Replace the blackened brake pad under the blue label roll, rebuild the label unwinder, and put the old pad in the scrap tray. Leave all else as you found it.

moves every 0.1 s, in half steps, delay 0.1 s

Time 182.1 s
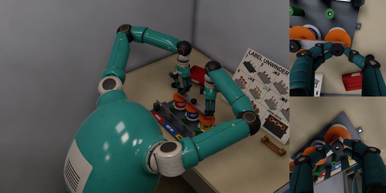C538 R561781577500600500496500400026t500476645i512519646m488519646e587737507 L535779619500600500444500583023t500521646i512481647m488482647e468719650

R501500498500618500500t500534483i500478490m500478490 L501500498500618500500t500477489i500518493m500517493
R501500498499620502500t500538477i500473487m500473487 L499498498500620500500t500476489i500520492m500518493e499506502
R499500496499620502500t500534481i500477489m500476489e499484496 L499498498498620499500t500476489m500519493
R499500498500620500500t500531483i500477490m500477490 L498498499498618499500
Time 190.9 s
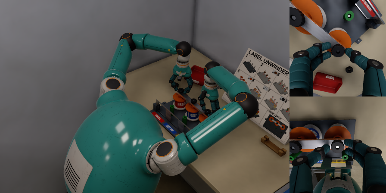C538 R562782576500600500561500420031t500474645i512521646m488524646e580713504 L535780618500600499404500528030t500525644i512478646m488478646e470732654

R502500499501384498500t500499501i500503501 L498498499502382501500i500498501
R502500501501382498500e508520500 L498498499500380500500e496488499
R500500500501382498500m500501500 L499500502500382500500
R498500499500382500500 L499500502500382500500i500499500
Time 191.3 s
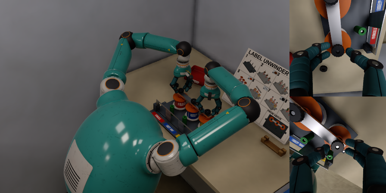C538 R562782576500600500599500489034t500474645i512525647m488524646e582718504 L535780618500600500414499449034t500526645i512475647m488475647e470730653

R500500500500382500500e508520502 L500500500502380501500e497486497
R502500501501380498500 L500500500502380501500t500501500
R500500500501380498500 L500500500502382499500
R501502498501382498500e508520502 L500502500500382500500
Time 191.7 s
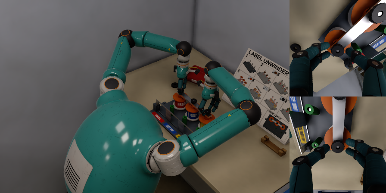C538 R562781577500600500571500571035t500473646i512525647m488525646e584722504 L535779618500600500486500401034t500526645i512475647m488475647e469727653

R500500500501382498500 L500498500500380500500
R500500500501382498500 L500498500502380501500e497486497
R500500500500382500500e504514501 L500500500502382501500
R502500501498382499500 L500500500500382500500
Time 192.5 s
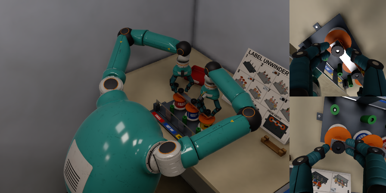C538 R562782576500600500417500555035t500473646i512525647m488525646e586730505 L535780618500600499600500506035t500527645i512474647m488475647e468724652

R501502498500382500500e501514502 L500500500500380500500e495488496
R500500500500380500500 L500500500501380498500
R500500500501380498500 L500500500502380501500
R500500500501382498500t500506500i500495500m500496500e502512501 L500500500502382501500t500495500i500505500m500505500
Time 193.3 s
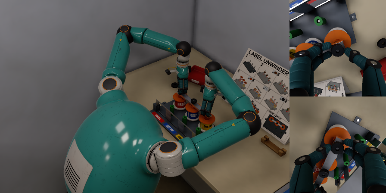C538 R562782576500600500462500407027t500477646i512521647m488522647e587737506 L535780618500600499474500596026t500523645i512479647m488479647e468720650

R498500499498508499500t500508497i500496498m500496498 L498500499500508500500t500481492i500514495m500513495
R501500498500586500500t500517494i500490496m500491496 L501500498500584500500t500475488i500518492m500518492
R501500498499614502500t500526489i500483493m500484493 L501500498500614500500t500483493i500513495m500512496
R501500498499620502500t500531484i500480491m500480491e499484496 L501498498500620500500t500481492i500514495m500513495e501506502
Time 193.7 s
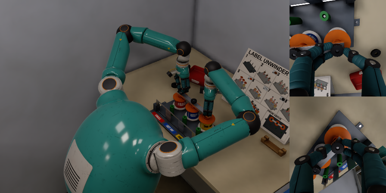C538 R561782577500600500468500405022t500479645i512517646m488518646e587736506 L535780619500600500469500595020t500520645i512482646m488483646e468720650

R499498498500622500500t500529486 L499498498500620500500t500477489i500517493m500516493
R499498496500622500500i500480492m500480492 L499498498498620499500t500474487i500520492m500519492
R499498498499620502500t500527487i500481492m500481493e499486496 L499498498498618499500
R499498498499620502500 L498498499500618500500e502504501
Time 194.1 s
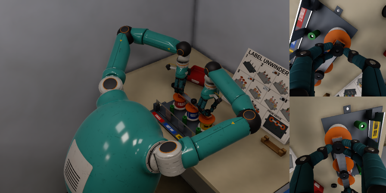C538 R562782577500600500406500466019t500481645i512516645m488518645e586734506 L535780619500600499554500584020t500519644i512482646m488483645e468722651

R499498498500620500500t500526488 L498498499500620500500
R500498500500618500500t500525488i500482493m500481493 L498498499500620500500
R500498500499620502500t500524489m500482493e496482499 L498498499500620500500
R500498500499620502500 L498498499500620500500
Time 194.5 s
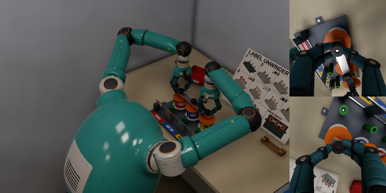C538 R562782576500600500414500551019t500481645i512517646m488518646e586731505 L535780618500600499599500511019t500519644i512482646m488483645e468724652

R500498500500620500500i500482493 L498498501500620500500e499506502
R500498500500620500500 L499498502500618500500
R500498500500620500500t500523490m500483494e497478497 L499498502500618500500
R502498501500618500500t500522490i500483493 L499498502498620499500
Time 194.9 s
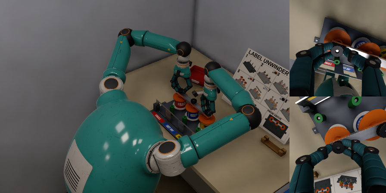C538 R561782576500600500486500599019t500481645i512517646m488518646e585727505 L535780618500600500571500430019t500519644i512482646m488483645e469726652

R502498501499618502500 L499498502498620499500e498504501
R502498501499620502500 L501498502500618500500
R502500499500620500500e492476498 L501498502500618500500
R502500499500620500500 L501498502500618500500
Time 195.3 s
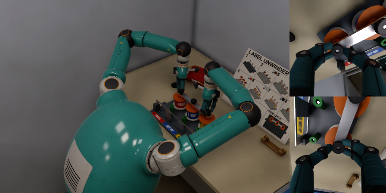C538 R561782577499600500568500573020t500481645i512517646m488518646e584724504 L535780618500600500490500400019t500519644i512482646m488483645e469728653

R502498499499618502500 L502498501498618499500
R502498499499618502500e492478498 L502498501498620499500e502506501
R502500499499620502500 L504498501500620500500
R501500496499620502500t500513495i500490497m500490497e491474495 L502498501501618498500t500484493i500512495m500511496
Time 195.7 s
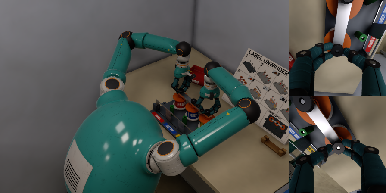C538 R561782577500600500600500493020t500481645i512517646m488518646e582719504 L535780618500600499416499445019t500519644i512482646m488483645e469730653

R501500496499620502500t500502500i500498500m500498500 L502498499498618499500t500497499i500502499m500502499
R499500496498600501500t500499500i500501500m500501500 L502498499498600499500t500501500i500499500m500499500
R499500498499554502500t500498500i500503500m500503500 L502498499500556500500t500502500i500498500m500497500
R499500498500516500500t500498499i500504500m500504500 L502498499500518500500t500502500i500496500m500496500
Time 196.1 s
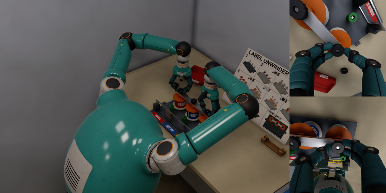C538 R562782577500600500562500421023t500478646i512517646m488519646e580714504 L535780619500600499403500525023t500522645i512481646m488482645e470732654

Rt500497499i500506500m500505500 Lt500502500
Rt500496499i500506500 L500500500t500501499
Rt500497500i500504500m500503500
R500500500500488500500 L500500500502488501500
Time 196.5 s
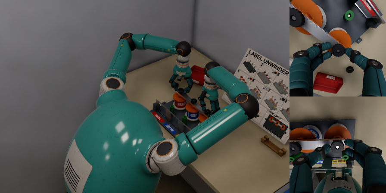C538 R562782576500600500556500417031t500475645i512523646m488523646e580714504 L535780618500600499405500532029t500525645i512478646m488479646e470733654

R500500500500446500500e502506501 L500500500502446501500e498488499
R500500500500404500500 L500500500500402500500i500499500m500498500
R500498500501384498500 L500500500500384500500t500501501i500498501m500497501
R502500501501380498500 L500500500500382500500
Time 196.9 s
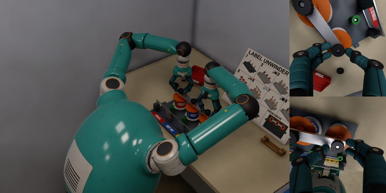C538 R562782576499600500583500444035t500473645i512525646m488525646e581716504 L535780618500600500400500494030t500525644i512477646m488478646e470731653

R502502501501380498500e508520500 L500500500500380500500t500501501e497486497
R500500500500382500500 L500500500500380500500i500499500m500499500
R501500498500380500500 L498498499502380501500t500501500m500499500
R501502498501380498500e508522500 L498500501502380501500m500499500
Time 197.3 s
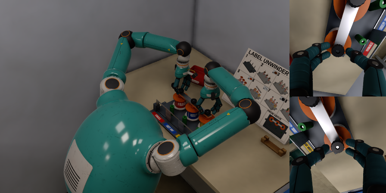C538 R562782576500600500596500529035t500473645i512525646m488525646e583721504 L535780618500600499441500419033t500526645i512475647m488476646e469729653

R500500500501382498500 L500500500500382500500
R500498500500380500500e505514504 L502500501500380500500
R502502501500380500500 L500502500502380501500e499490498
R500500500501380498500 L500498500502380501500
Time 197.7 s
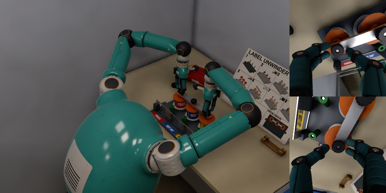C538 R562782576499600500537500593035t500473645i512525646m488525646e585725504 L535780618500600499527499404034t500527645i512475647m488475646e469728653

R500500500501382498500 L500498500500380500500
R500500500501382498500e503516503 L500500500500380500500e497488497
R500500500500380500500 L500500500502380501500
R500500500501380498500 L500500500502382501500
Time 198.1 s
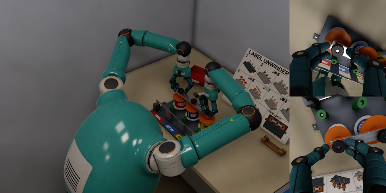C538 R562782576500600500451500587035t500473645i512525646m488525646e586729505 L535780618500600499592500461034t500527645i512475647m488475646e469725652

R500500500501380498500e501510504 L500500500502382501500
R500500500501380498500t500504500i500496500m500496500 L500500500502380501500t500496500i500505500m500505500e499486496
R500500500501382498500 L500500500500380500500
R500502500498382499500t500504500i500496500m500496500 L500500500501380498500t500496500i500505500
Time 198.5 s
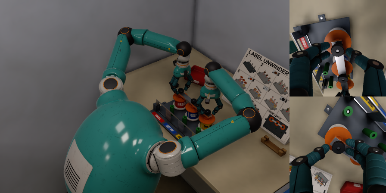C538 R562782576500600500401500516034t500474645i512524646m488524646e586732505 L535780618499600500588501547033t500526645i512476647m488476646e468723651

R500500500498380499500t500504500i500496500m500496500 L500500500502380501500t500496500i500505500m500505500
R500500500501402498500t500504500i500496500m500496500e502506501 L500500500502404501500t500496500e501488496
R500500500502488501500t500499500i500501500m500501500 L500500500500488500500t500492498i500506498m500506498
R500500500500572500500t500516494i500489496m500488496 L498500499498570499500t500478490i500517492m500516493
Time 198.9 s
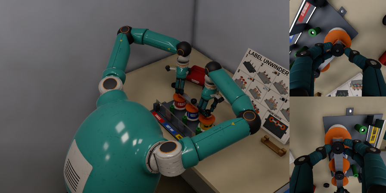C538 R562782576500600500421500438025t500478645i512519646m488520646e586735506 L535780618500600500525500597024t500522645i512481647m488481647e468721651

R500500500500608500500t500531484i500478490m500477490e498488499 L500500500498608499500t500467482i500526488m500524489
R498500499500614500500t500533482i500475489m500473488 L500498500500616500500t500471485i500522490m500520491
R498498499499614502500t500532481i500476489m500471486e497484497 L500498500500616500500t500472486i500523491m500521492e502504501
R499498502499616502500t500530483i500478490m500472487 L498498499500616500500i500522491
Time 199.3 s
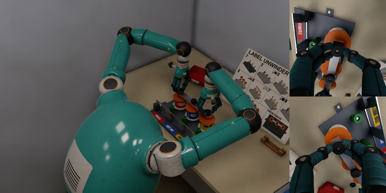C538 R562782576500600500400500500019t500482644i512515645m488520646e586733505 L535780618500600500579500561019t500519644i512483646m488483645e468723651

R499498502500616500500t500529484i500480491 L498498499500616500500t500473487m500520492
R501498502500614500500t500528485m500473488e497482497 L500498500498614499500
R501498502500616500500 L500498500498614499500t500474488i500521491m500519492
R503498503500616500500 L500498500500614500500t500475489i500520492m500518493e499504502
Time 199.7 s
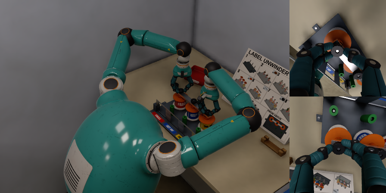C538 R561782576499600500434500575019t500482644i512515645m488520646e586730505 L535780618500600500598500480019t500519644i512483646m488483646e469725652

R503498503500614500500t500527486i500481492m500474489 L500498500500614500500t500476489i500519492
R506498502500614500500e497476497 L499498502498614499500m500517493
R506498502500616500500 L499498502498616499500t500477489
R506498500500616500500 L500498500500616500500t500477490i500518493m500516494e502504501
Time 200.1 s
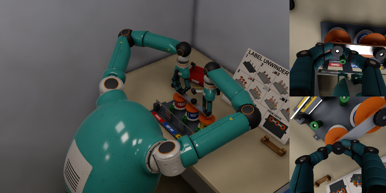C538 R561782576499600500513500599019t500482644i512516645m488519646e585726505 L535780618500600499549500413019t500520645i512483646m488483646e469727652

R506498500500616500500 L502498501500614500500
R507498498500616500500 L502498501500614500500
R507498498499616502500e492476498 L502500501498614499500
R505498495498614501500t500526487m500475489 L502498501498612499500
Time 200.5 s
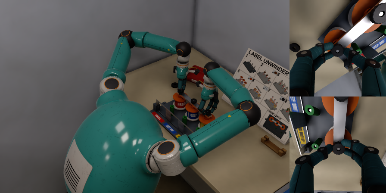C538 R561782577500600501584500554019t500482644i512516645m488519646e584723504 L535780618500600500466500406020t500520645i512483646m488484646e469729653

R505498495498602501500 L502498501500602500500e502504501
R504498495500590500500 L502500501500590500500t500478490i500517493m500515494
R502498492500586500500 L502498499500586500500
R502498492498576501500 L502498499500576500500
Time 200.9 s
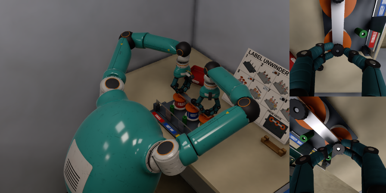C538 R561782577500600501598500481019t500481644i512515645m488519646e582718504 L535780619500600500411500455020t500520645i512483646m488484646e470730653

R502498494498546501500t500526487i500482492m500476490 L502498499500546500500t500478491i500516494m500514495
L502498499500516500500
R500498492500502500500
Rt500525488i500483493m500477490
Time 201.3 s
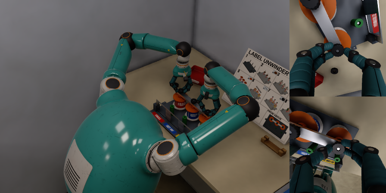C538 R562782577500600500585500447019t500481644i512515645m488519646e582717504 L535780619500600500401500490020t500521645i512483646m488484646e470732654

Lt500479491i500516494m500513495
R501500498500500500500 Lm500512495
Li500515494
hold
hold
R500500500
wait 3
R499498496t500523489i500485494m500479491 Lt500481492i500514495m500511496
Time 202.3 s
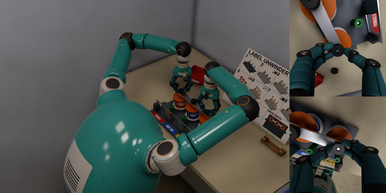C538 R562783577500600501585500447019t500481644i512515645m488519646e582717504 L535780619500600500401500490020t500521645i512483646m488484646e470732653

R500498494t500511496i500493498m500490497 Lt500491497i500506498m500505498
R500498494t500499500i500501500m500501500 Lt500501500i500499500m500499500
R500496494498500501500t500499500i500502500m500502500 L501498498t500502500i500498500m500498500
R498488493t500498500i500503500m500503500 L501488498t500502500i500497500m500497500
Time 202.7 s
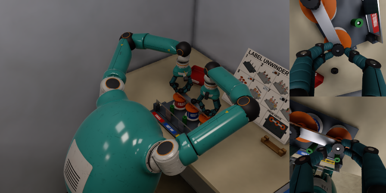C538 R562782577500600501585500447022t500479645i512516645m488520646e582717504 L535780619500600500401500490023t500523645i512481646m488483646e470732653

R499478496t500498500i500503500m500504500 L500474500t500503500i500496500m500496500
R501470498t500495500i500507500m500505500 L500466500t500506500i500493500m500491500
R501466498t500495500i500508500m500505500 L499464502t500504500
R500454492i500507501 L501464511500496500500i500495500
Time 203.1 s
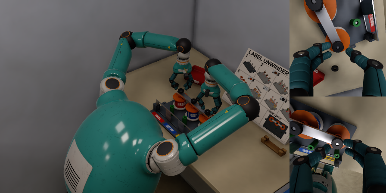C538 R562777576500600500585500447032t500475645i512522646m488524646e581716503 L535774618500600500400500490034t500527646i512476646m488477646e470730653

R499440481500498500500m500502501 L500468521500488500500t500503500i500495500m500495500
R498432462500492500500 L498484531500460500500t500507500i500492500m500492500
R499432444500486500500t500495500i500505500m500505500 L497502543500430500500i500493500
R500440434500482500500t500487500i500513500m500513500e501470436 L497522555502412501500e474500505
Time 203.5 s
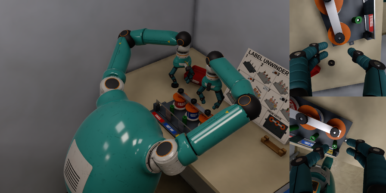C538 R561764570500600500587500451038t500472645i512527647m488527647e581711499 L535769624500600499405500469046t500532646i512469646m488469646e469728653

R499450429500478500500t500482500i500518500m500518500 L497536563502406501500e474504505
R498466439498480499500m500514500 L496542565500406500500e474506505
R500480456498488499500t500492500 L495544569500406500500
R500490479500494500500 L495542569502406501500
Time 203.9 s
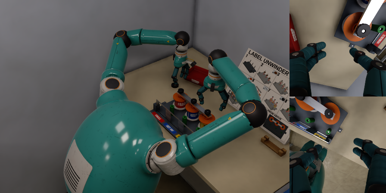C538 R561755557500600500593500463072t500455645i512544647m488544647e581706485 L534777637500600499447499415052t500535645i512466646m488466646e463729654

L497544570502404501500
L497544570502404499500
L496542567502406499500
L496542565502406501500
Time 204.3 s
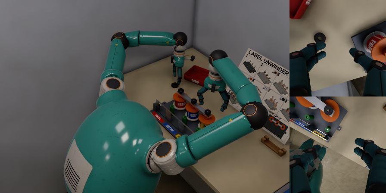C538 R561754555500600500594501465075t500453645i512545647m488545647e581706482 L533787653500600499516500401052t500535645i512466646m488466646e460732655

L496542565502408501500e498510501
L497536555502422499500e498506501
L497524543502442499500e498506501
L498512522500468500500e502504501
